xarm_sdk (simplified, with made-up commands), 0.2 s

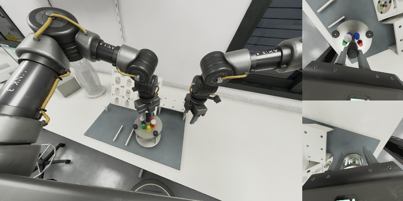R 461 -161 240, 0 0 -100, -96 -29 0, 60. L 440 58 247, -1 0 -100, 59 -81 -1, 31. Base. Camera 130 8 683, 69 7 -72, 10 -99 0
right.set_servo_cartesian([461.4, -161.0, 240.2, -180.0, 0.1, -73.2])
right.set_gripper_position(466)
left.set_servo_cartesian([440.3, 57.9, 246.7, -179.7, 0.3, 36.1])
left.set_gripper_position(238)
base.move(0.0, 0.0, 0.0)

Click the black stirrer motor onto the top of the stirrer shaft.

right.set_servo_cartesian([461.8, -160.5, 240.1, -180.0, 0.1, -73.2])
left.set_servo_cartesian([440.4, 58.5, 240.0, -179.7, 0.3, 36.2])
left.set_gripper_position(0)
